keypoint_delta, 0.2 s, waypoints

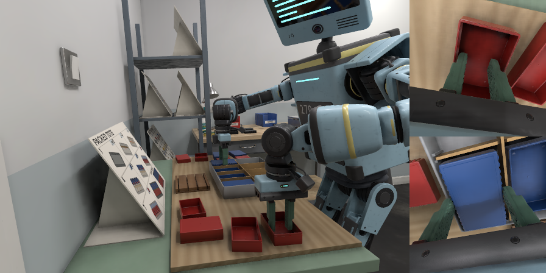R 69 276 1024, -1 100 1, 12 1 -99, 69. L 167 311 534, 0 100 0, -100 0 -8, 30. Base. Camera 344, -1 16 99, 100 5 0

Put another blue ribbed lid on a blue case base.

R500500500498500514502500486 L500500500 B500500500
